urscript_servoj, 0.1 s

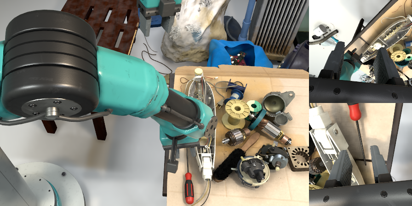R joints -5 65 86 126 -27 142, 671 -64 68, 25 -1 -97, -97 3 -25, 34. L joints -16 37 103 -17 54 -37, 593 145 324, -12 -7 -99, 90 41 -14, 50. Camera 579 -504 807, 1 64 -77, 100 -2 0
servoj([-0.0893, 1.1286, 1.4926, 2.2028, -0.4636, 2.4867]) # right
rq_move(163) # right
servoj([-0.2713, 0.6401, 1.7902, -0.2960, 0.9345, -0.6439]) # left
rq_move(118) # left

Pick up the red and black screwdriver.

servoj([-0.0845, 1.1332, 1.4884, 2.2010, -0.4614, 2.4842]) # right
rq_move(212) # right
servoj([-0.2711, 0.6401, 1.7901, -0.2949, 0.9339, -0.6446]) # left
